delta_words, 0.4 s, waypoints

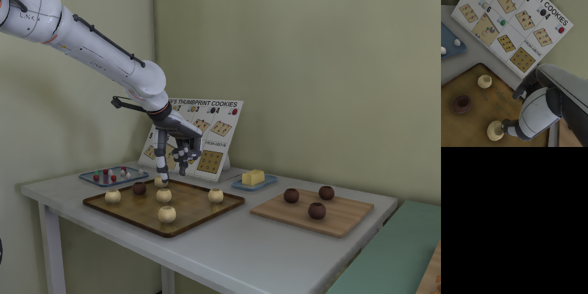R -135 265 984, -1 100 0, 51 1 86, 35, tips 22 28 177, 22 105 178, 9 62 105, -14 57 94, -30 56 84. Base. Camera 343, 0 19 98, 100 1 0

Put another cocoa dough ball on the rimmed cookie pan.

R right 148 down 3 near 36 cw 1 close 1t500500500i500499500m500500500r500500500l500500499 B500500500
